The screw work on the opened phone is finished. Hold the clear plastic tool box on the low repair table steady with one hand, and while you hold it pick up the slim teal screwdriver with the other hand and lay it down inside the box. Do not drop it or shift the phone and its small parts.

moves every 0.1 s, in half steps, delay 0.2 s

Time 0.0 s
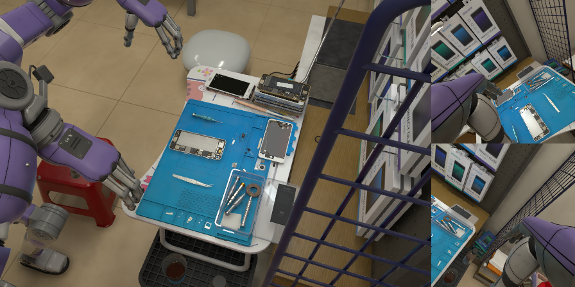C553 R457631331500600500595500470096t515488623i521606624m504606625r487607622e430601266 L466631422500600500405500530096t515512623i521394624m504394625r487393622e397633458

hold
Lm500502500
Li498500500m500519499r500511501
Li496500500m500544485r500542494
Li495500500m502554462r502563467
Lm502539457r503549448
Li498500500m502516470r502521457
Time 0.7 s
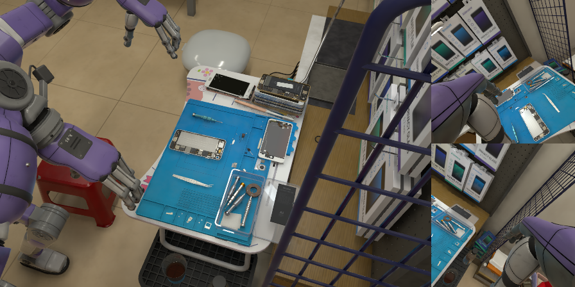C553 R457631331500600500595500470096t515488623i521606624m504606625r487607622e430601266 L466631422500600500405500530091t515512623i519394624m504418622r487411622e397633458

Lr501502478
Lm500501494r500500492
Li500501500m500500496
R503502501499496498500t500501500r500496500 L503504501500496500500t500499500i500501500m500500497
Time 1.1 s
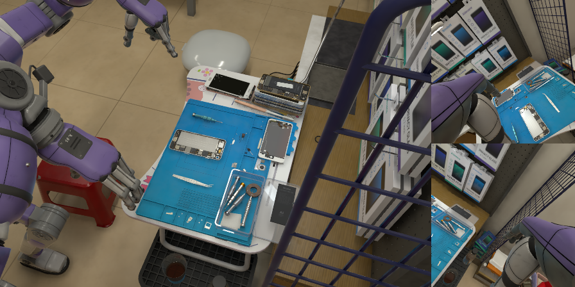C553 R457631331500600500595500470096t515488623i521606624m504606625r487607622e430601266 L466631422500600500405500530072t515512623i515395624m506456579r490460570e397633458

R509508503498490497500t500509502i500495501m500497500r500494500e497492495 L508510504500490500500t500489503i500510503m500500498r500500499
R521516503494480495500t500502501i500498501r500498500e492482484 L516520509500480500500t500498501i500506502m500500499
R532524505492472491500t500505501i500495501m500495500r500495500e489480481 L522530511500472500500t500495501i500505501
R543532507492468488500t500505500i500494500m500491500r500495500e489478483 L530540516500466500500t500497500r500500501
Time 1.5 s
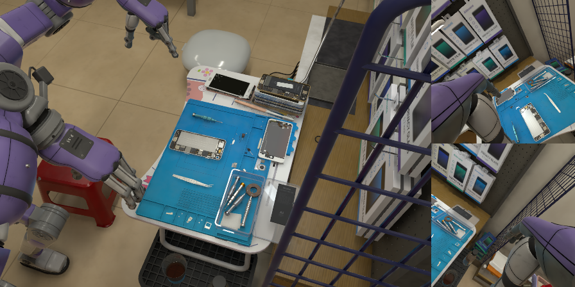C553 R457632332501600499596499472096t515489623i521605624m504606625r488604622e429601265 L467632422500600500404500528070t515511623i515396624m506456574r490460566e397633458

R554538512492466488500m500495500r500495500e492486488 L536548521500464500500t500495500i500499499
R561542512492466488500t500508500i500492500m500492500r500495500e497506492 L539554522500464500500t500492499i500503498
R562544513493466490500t500504500i500495500r500495500 L539556522502464499500t500497499i500503498
R562550513492466488500t500508500i500491500m500490500r500490500 L539560522502464499500t500495499i500503497
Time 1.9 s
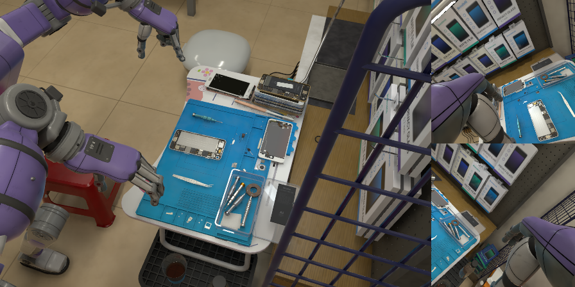C553 R467639333509599494599491496084t515498625i521596625m504597625r488597622e427597262 L473640426499600500400499504057t515503625i516407627m506456574r490460566e396634458

R563552515492466488500t500504500i500495500m500495500r500495500 L536562521501466497500t500495496i500504494
R563556515492466488500t500509500i500492500m500491500r500492500 L537564523501464497500t500493493i500505492
R561556512492466488500t500504500m500495500 L538564520500466500500t499495493i499505492
R561558512492466488500t500508500i500491500m500490500r500490500 L538566520500466500500t500493489i500507487
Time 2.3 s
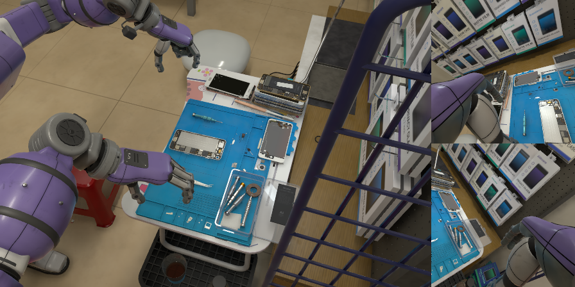C553 R479647336517598491597485518069t515505625i521588625m504589625r488589622e428603262 L480651430499600500402499480049t515497624i516411625m506456574r490460566e396633458

R558558511492466488500t500509500i500495500m500495500r500495500 L533564521501464497500t500494491i500504492
R555562513492466488500t500510500i500495500m500495500r500495500 L532566519501464497500t501491491i501507494
R552564513491466487500t500508500i500494500m500494500r500494500 L533566516500464500500t501496495
R548566513492466488500t500509500i500489500m500489500r500489500 L532568515500464500500t501492498i501509499
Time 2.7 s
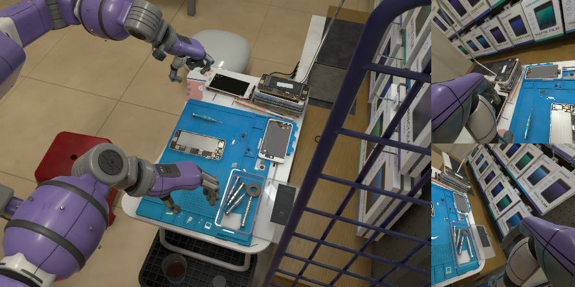C553 R492659338527596490588480543052t515512625i521579626m504580625r488580622e429610263 L488666435499600500410499456034t515488613i515421611m506456574r490460566e401629459

R544570511492466488500t500505499i500495500m500497500r500493500 L528570513502464499500t501496500i501505500
R541572511492466488500t501514496i500491498m500495498r500494500 L522570514502464499500i501505500e587388472
R537572511492466488500t500502500i500497500m500497500 L517568515499464498500t500499500e598402453
R528570513492466488500t500505499i500495499m500497499 L516566509499464498500t500499500
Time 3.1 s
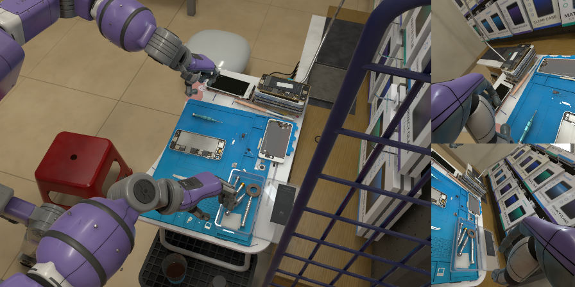C553 R504673341537593491573477565031t515524625i521570626m504570626r488571622e430617267 L495680438500600500425499434022t516479606i517428608m506456574r490460567e413616457

R523566513492464488500t499495502i500501501m500500501 L512562504499464498500t500497500
R514558510490466490500t500502500i500498500m500499500 L507552500500466500500t500498499i500504499r500500499
R508546509490468490500t501509498i500495499m500497500 L506544501500466500500t500496498i500506498m500500497r500500497
R503534505494474492500t500498500i500502500m500499500 L502532499500472500500t500500499i500501500m500500501r500500499
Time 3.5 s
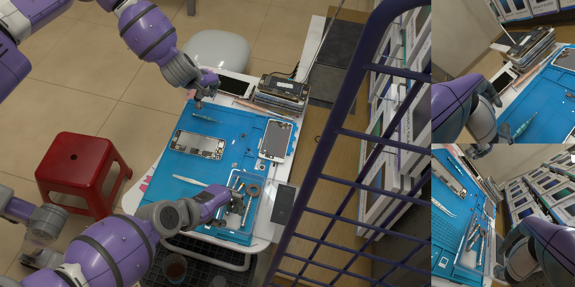C553 R511690344547588497549477584021t515530623i521565625m504568625r488567622e432622275 L499697441500600500448500415018t517476607i517432608m506456574r490460567e433601446

R501520502497482495500 L500520500500482500500t500500501i499497501r500500501
R500510500498490497500i500504501 L500510500500490500500m500500502
Li500498500
hold
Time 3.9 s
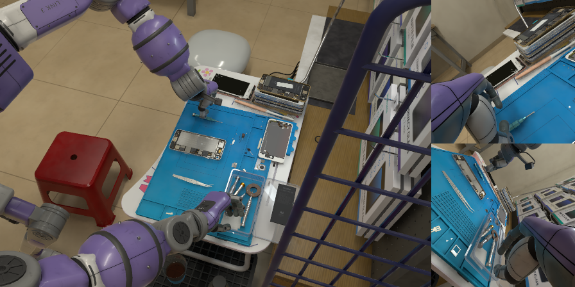C553 R513697346553585503530479593021t515530624i521566625m504566625r488567622e433621282 L500704441500600500466500406014t517474606i517434608m506456574r490460565e441603438

hold
hold
hold
R496510498 L493502500
R492522496 L488506501500502500500
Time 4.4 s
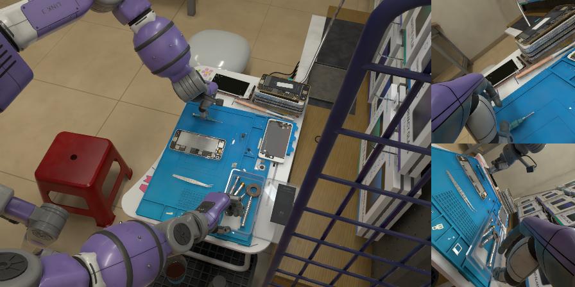C553 R513698346553585503528479594024t515527624i521567626m504567625r488567622e433621282 L500705441500600500468500405015t517474607i517432608m506456574r490460566e442604438

R492534496 L490514500500504500500
R497540499 L494524499
R500534500 L497530499500504500500
R500524500t500502500i500497500m500498500r500497500 L499530498
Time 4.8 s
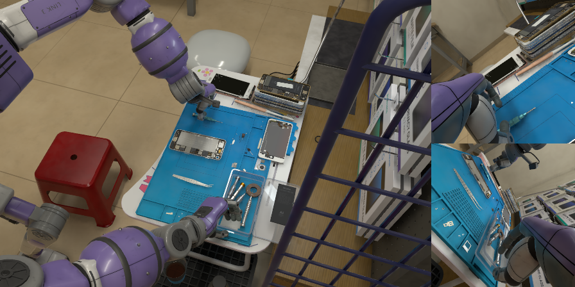C553 R512703345553585503528479594024t515527624i521567626m504567625r488567622e433625281 L498707441500600500466500406015t517474607i517432608m506456574r490460566e441604439

R500514500t500504500i500495500m500496500r500495500 L502526499
R500508500i500494500m500496500r500495500 L502524499
Rt500503500i500494500m500496500r500494500 L500516500
R500502500t500503500i500494499m500496500r500495500 L500510500t501497500i500503500
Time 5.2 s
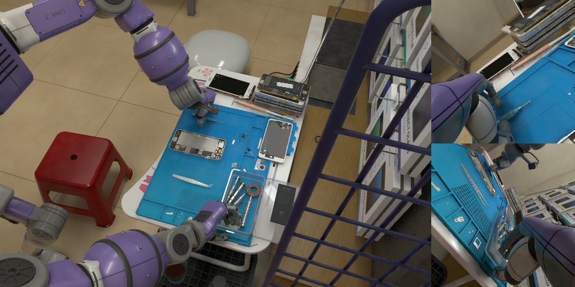C553 R512708345553585503528479594019t515529624i521563626m504564625r488563622e432630284 L498713441500600500465500406015t517474607i517432608m506456574r490460566e444607436

Rt500503500i500494499m500495500r500494500 L500506500t501495499i501505500
Rt500503500i500495500m500495500r500494500 L500506500i500505500
Rt500503500m500495500r500494500 Lt500497500i500505500
Rt500503500i500496500m500495500 Li500505500
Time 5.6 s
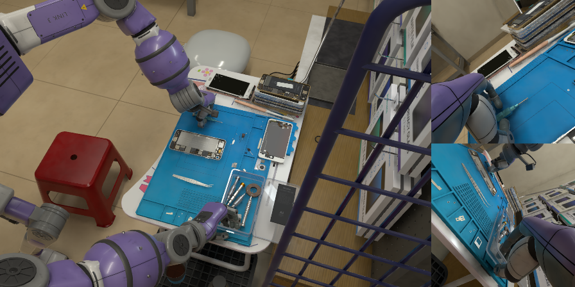C553 R512708345553585503528479594009t515533624i521555625m504558625r488556622e432630284 L498715441500600500465500406010t518471606i518435608m506456574r490460566e445609435

Rt500504500i500499500m500497500r500497500 Lt500499500i501505500
Rm500501500 Lt500498500i501505500
Rt500504500 Lt500497500i501505500
Rt499504500 Lt500496500i500505500
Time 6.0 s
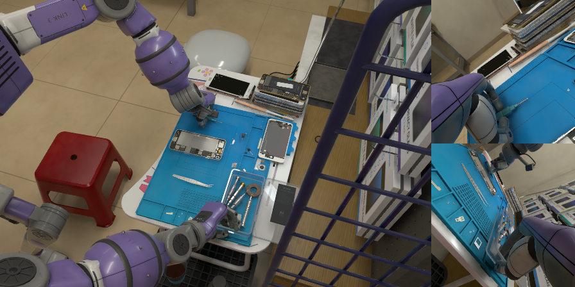C553 R512708345553585503528479594003t515536624i521553626m504555626r488551622e432630284 L498715441500600500465500406006t518469607i518440608m506457574r490460566e445609435

Rt499504500 Lt500500499i499500500
Rt500504498i500495498m500497499r500498499 L499500498t500497498i500503498m500500499r500500499
Rt501510496i499491497m500495498r500497498 L497494499t501493496i501506496m500500497r500500497
Rt502515493i499489495m500494497r501496498 L498484501t501491496i502508495
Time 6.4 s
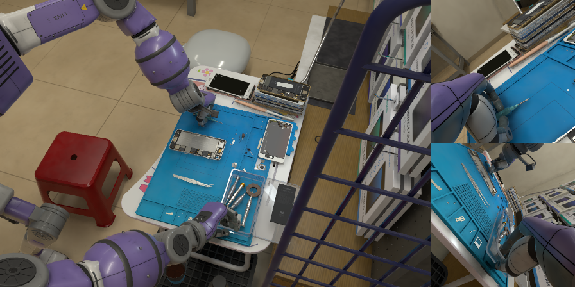C553 R512708345553585503528479594001t515539625i521554626m504557626r487551622e432630284 L498715441500600500465500406002t517467607i518443608m506457574r490460566e445609435

Ri499490496 L500474500m500500497r500500497
Rt502515494 L502466499t501492496i502509496m500500497r500500497
Rm501496498 L500462500m500500497
L498462501m500500497r500500497
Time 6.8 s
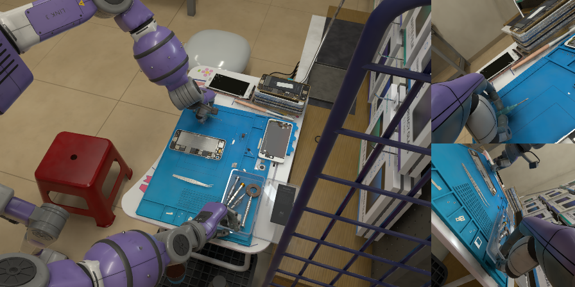C553 R512708345553585503528479594000t515540623i521552625m504555625r488551622e432630284 L498711440500600500465500406000t517465605i519444607m506456570r490460562e444607436

L498468501m500500497
L500476500m500500497r500499497
L500488500
L500496500m500500497r500499498
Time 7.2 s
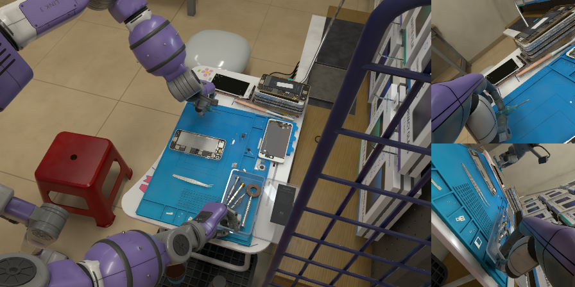C553 R512708345553585503528479594000t515540623i521552625m504555625r488551622e432630284 L497704440500600500465500406000t517465605i520444608m506456566r490460559e440603440

hold
hold
L504496495500510500500m500499499r500499499
L508494487501520497500
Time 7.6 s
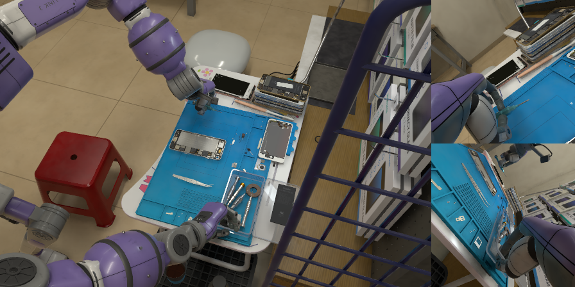C553 R512708345553585503528479594000t515540623i521552625m505555625r488551622e432630284 L497703440500600500465500406000t517465606i520444608m506456563r490459557e439603441

L511492473501528497500
L516490460501534497500
L521490449501536497500
L524492440502538496500
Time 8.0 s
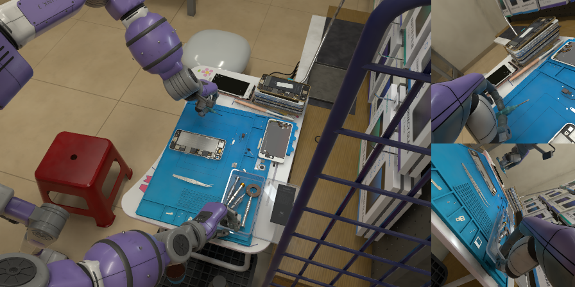C553 R512708345553585503528479594000t515540623i521552625m505555625r488551622e432630284 L499702438501600500453501412001t517465605i520444608m506455563r490458556e438602442

L527492433502538496500
L529492432501538497500
L530492431501538497500t502492497i500509495r500499500
L533492431501538497500
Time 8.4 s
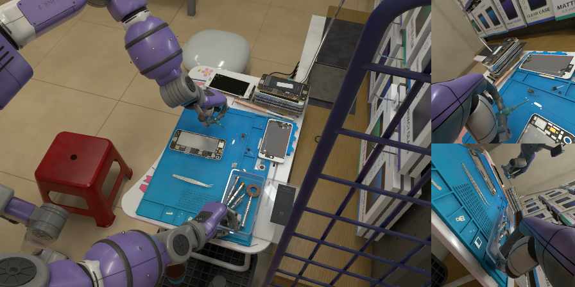C553 R512708345553585503528479594000t515540623i521552625m505555625r488551622e432630284 L505699423504600501428504430001t517465605i520444608m506455562r490458556e441600439

L533494431501538497500
L532496433501538497500
L530496431499538496500
Rt503515495m500497499 L530496431499536496500
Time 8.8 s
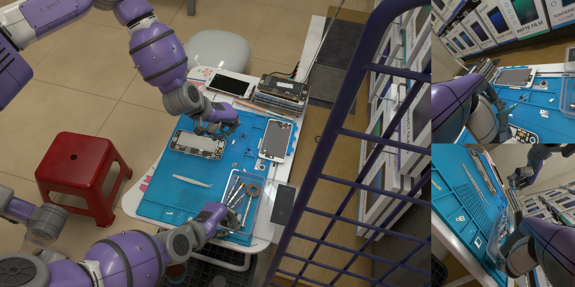C553 R512708345553585503528479594000t515540623i521552625m505555625r488551622e432630284 L512698409506600501412505453001t518466606i519444607m506455562r490457556e446599433

L530498431501538497500
L532500433502538496500
L532502433501538494500
L529504432499538496500
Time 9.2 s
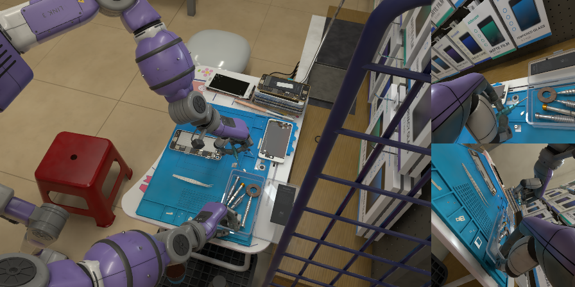C553 R512708345553585503528479594000t515540624i521552625m504555625r488551622e432630284 L519698394508600499402508480001t518466606i519444607m506455562r490457556e450599426

L526508439501538497500
L526510446501536497500
L523518453501536497500
L517528462501534497500
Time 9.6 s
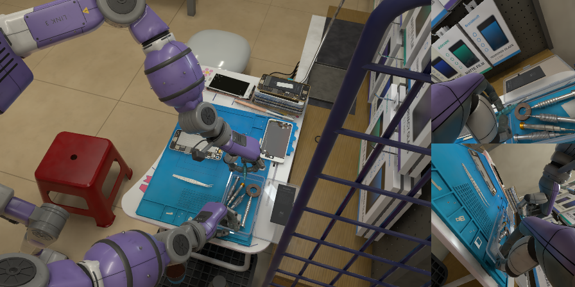C553 R512708345553585503528479594000t516540624i521552625m504555625r488551622e432630284 L525699381510599498401510505001t518466606i519444607m506455562r490457556e455601419

L510536476501528497500
L503538491501518497500
L501534497499508498500
L500526500
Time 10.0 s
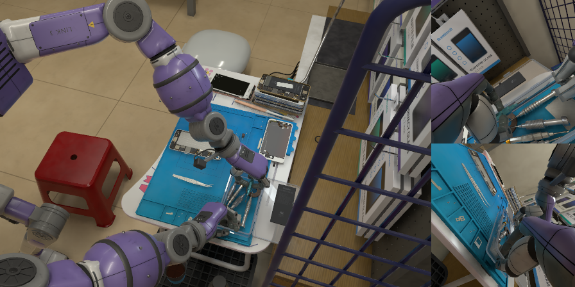C553 R512708345553585503528479594000t516540624i521552625m504555625r488551622e432630284 L529704373511599497405511529001t518466606i519444607m506455562r490457556e458607414

L500516500
L500510500
L500506500500500500500
hold
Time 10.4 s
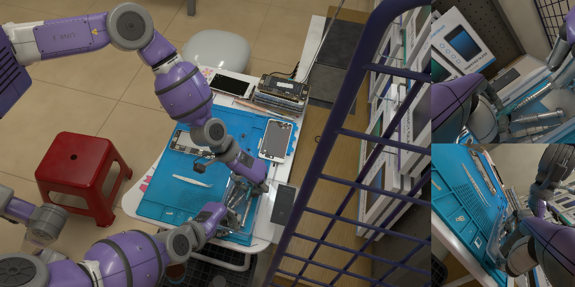C553 R512708345553585503528479594000t516540624i521552625m504555625r488551622e432630284 L529710372512599496406512532001t518466606i519444607m506455562r490457556e458613414

hold
L498506501t500496498i501504498
L496506501t499500500i500501500
Lt500501500i500499500
Lt500502500i500499500
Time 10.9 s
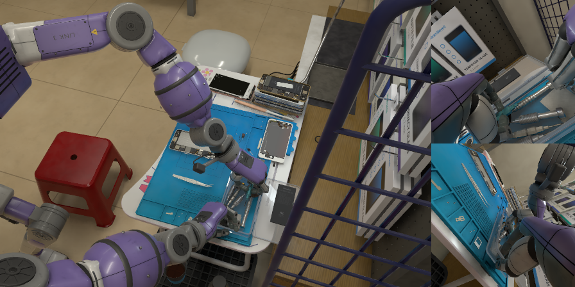C553 R512708345553585503528479594000t516540624i521552625m504555625r488551622e432630284 L529710372512599495406513532001t518466606i519445607m506455562r490457556e458613415

Lt501503500i500498499
L500504500i500498500
L500496500t500501499
Rt503512496i499493498m500497499r500497499 L498484501i500497501
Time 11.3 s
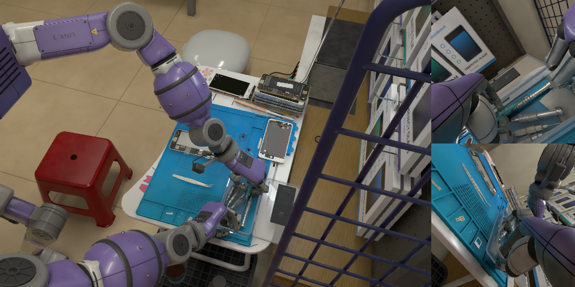C553 R512708345553585503528479594000t516540624i521552625m504555625r488551622e432630284 L528710373512599496406513532005t518469607i519443607m506455562r490457556e457613415

Rt501504499i500498500m500499500r500499500 L498464504t499498500i499497501m500500502r500501501
Rt500499500i500501500m500501500r500501500 L496444508m500501506r500501505
Rt500499500m500502500r500502500 L489434520r500503506
R500498500t500498500i500502500m500502500r500503500 L483430531m500500506r500502507e481428522
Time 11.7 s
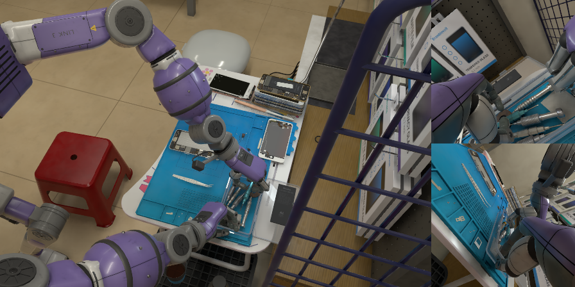C553 R512708345553585503528479594000t515540624i521553626m504555626r487550622e432630284 L528706373512599496406513532007t518469606i518440607m506455563r490457556e457610416

R500486500t500498500i500502500m500503500r500503500 L475432541m500500506r500501505
R497470499t500494500i500507500m500505500r500507500 L472438551m500500505
R493448497t500492500i500510500m500507500r500512500 L467448559m500500502r500500502
R488430496 L465454562m500500501
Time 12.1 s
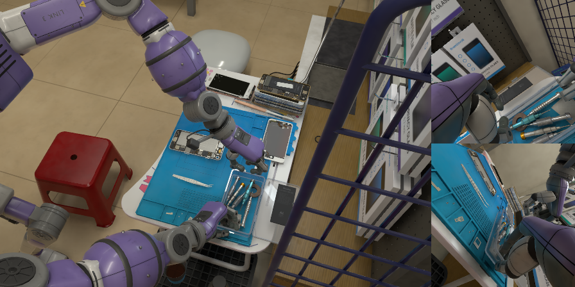C553 R512707345553585503528479594004t515537624i521555626m504558626r488553622e432629284 L525691379512599496406513532005t518468607i518439608m506456571r490460564e453596421

R477422494t500496500 L465460562m500500501
R467424494 L468470556
R467438491e493454454 L474480544
R473456492e494466466 L481488530
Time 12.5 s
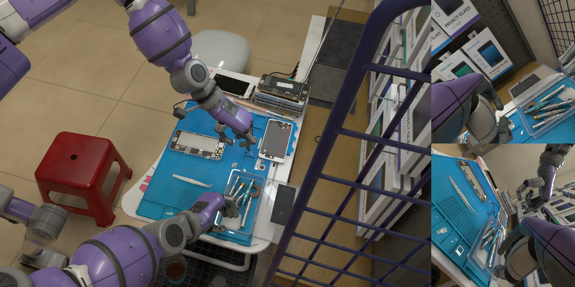C553 R509693344553585503528479594019t515530624i521564626m504564626r488565622e432621274 L517681392512599496406513532005t518468607i518439608m506457573r490460566e443586432

R484478494e495482482 L490494514
hold
hold
hold
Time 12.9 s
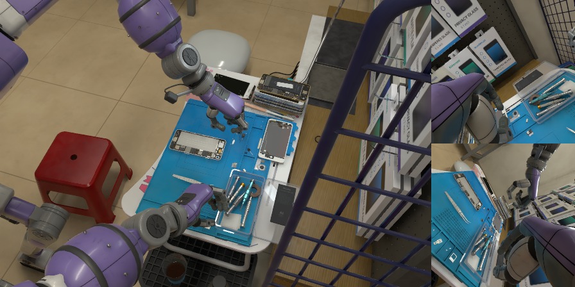C553 R503683343553585503528479594020t515529624i521565626m504565626r488565622e430614266 L513678398512599496406513532005t518468607i518439608m506457574r490460566e437583436

hold
hold
hold
hold
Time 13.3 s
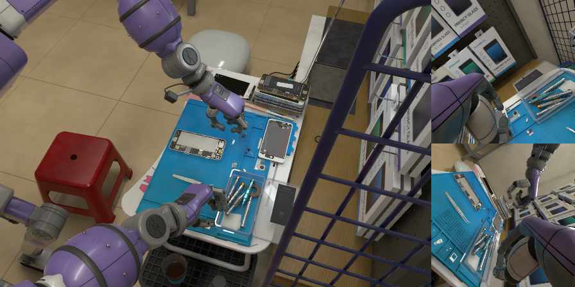C553 R503683343553585503528479594020t515529624i521565626m504565626r488565622e430614266 L513678398511599496406512532005t518468607i518439608m506457574r490460566e437583436

hold
hold
hold
hold
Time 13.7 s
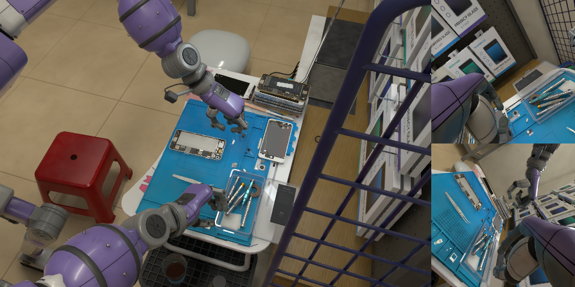C553 R503683343553585503528479594020t515529624i521565626m504565626r488565622e430613266 L513678399512599496406512532005t518468607i518439608m506457574r490460566e437583436

hold
hold
hold
hold
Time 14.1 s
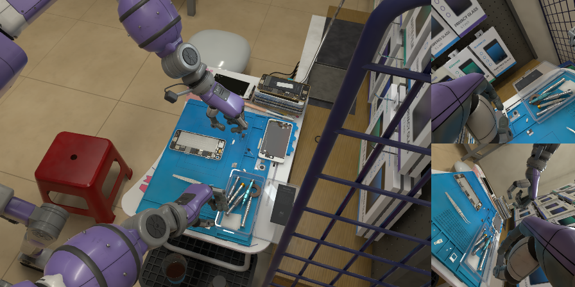C553 R503683343553585503528479594020t515529624i521565626m504565626r488565622e430613266 L513678399512599496406512532005t518468607i518439608m506457574r490460566e437583436

done
